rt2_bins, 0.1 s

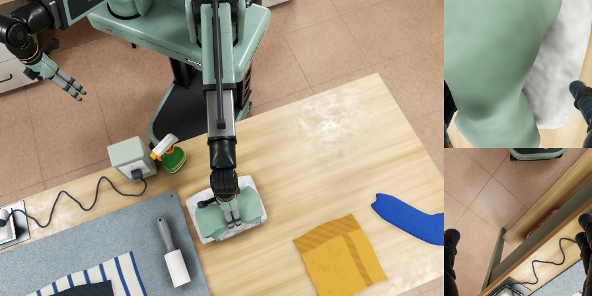R 441 -170 1136, 0 0 -100, 0 100 0, 126, tips 0 -75 146, 12 74 147, -12 74 147. L 534 421 960, 5 4 -100, -72 -70 -6, 115, tips 0 67 146, 12 -66 147, -12 -66 147. Camera 700 507 2008, -30 -16 -94, -41 91 -2

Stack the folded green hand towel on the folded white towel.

0 128 128 128 128 128 128 0 128 128 128 128 128 128 128 128 128 127 127 128 128 128 128 7 128 128 128 128 127 128 128 127 128
